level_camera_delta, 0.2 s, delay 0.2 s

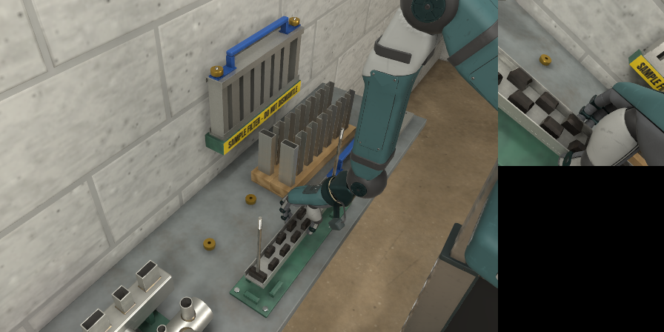R 121 768 645, -3 100 1, -81 -3 59, 43, tips 15 19 124, 21 76 125, 4 77 125. Base. Camera 844, 0 67 74, 100 0 0

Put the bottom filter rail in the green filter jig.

R501525499500500500485t503539485i499473492m500484495 B500500500
